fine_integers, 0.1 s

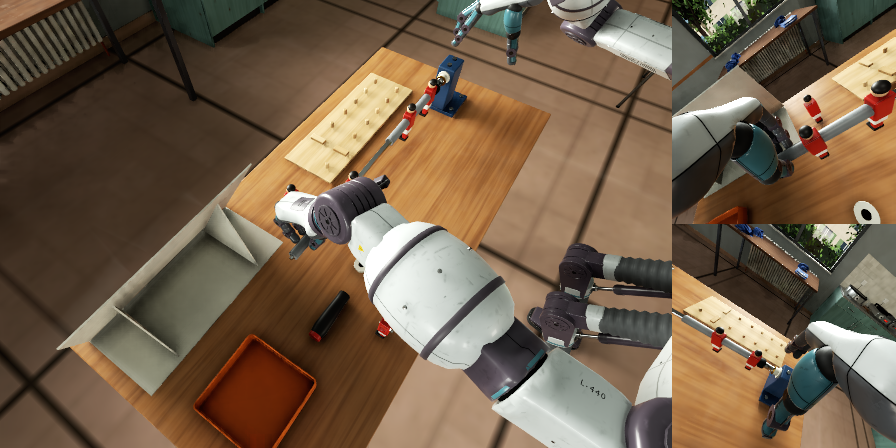R 689 -75 1064, 0 0 -100, 100 0 0, 119, tips 21 -14 152, 30 130 154, 6 130 155. L 778 553 936, 0 0 -100, -100 0 0, 19, tips 21 -36 153, 34 -75 155, 10 -75 155. Camera 502 851 1619, 30 -45 -84, -82 -57 1
68945,-7534,106366,-22214,-22211,4,11900,2126,-1355,15192,2995,12956,15361,573,13025,15452,77819,55286,93587,-22204,22195,-45,1870,2072,-3632,15344,3388,-7542,15464,984,-7542,15466

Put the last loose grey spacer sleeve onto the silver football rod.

68944,-7545,106369,-22214,-22210,3,11900,2124,-1353,15192,2996,12954,15362,572,13022,15453,77807,55172,94088,-22202,22196,-45,2142,2068,-3445,15292,3389,-7893,15466,985,-7844,15469
